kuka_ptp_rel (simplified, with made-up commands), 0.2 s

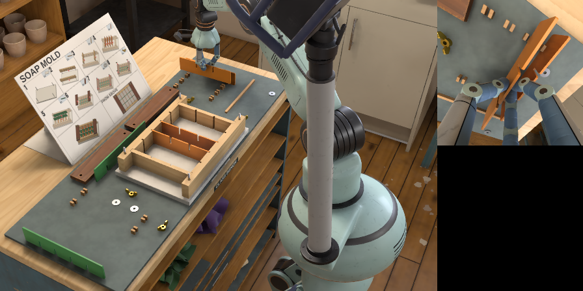R joints 33 50 59 5 64 55, 535 -356 79, 1 -1 -100, 1 -100 1, 0, tips 0 -9 146, 5 4 146, -5 5 145. Torso joints 280. Base. Camera -285 1069 1168, 35 -66 -66, -88 -48 1

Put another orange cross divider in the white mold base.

PTP_REL {A1 0.00, A2 -0.12, A3 0.18, A4 0.00, A5 -0.09, A6 0.00}
GRIP(28.2)
SET_middle({middle_x 1.2, middle_y 0.0, middle_z -1.3})
